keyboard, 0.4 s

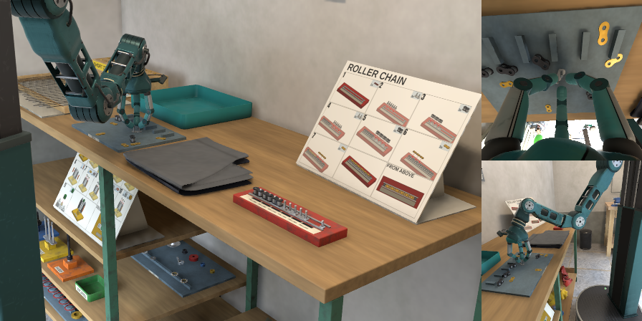R -293 512 1775, 0 100 0, 10 0 -100, 16, tips 0 -16 153, 14 8 152, -14 8 153. Base. Camera 551, 1 33 94, 100 -3 0

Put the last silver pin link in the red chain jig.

> f9
